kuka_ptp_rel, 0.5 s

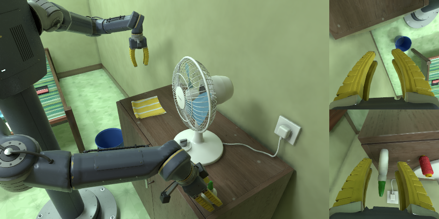R joints 67 16 -78 52 86 -57 -167, 837 -87 845, 43 32 -85, -60 80 0, 63. L joints -33 62 38 125 119 -126 9, 299 563 938, 4 -6 -100, -79 -61 1, 41. Camera 868 -526 1485, -30 76 -58, 94 34 -3

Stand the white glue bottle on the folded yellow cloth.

R: PTP_REL {A1 0.00, A2 0.01, A3 -0.07, A4 0.09, A5 -0.23, A6 0.02, A7 0.54}
R: GRIP(1.1)
L: GRIP(40.0)
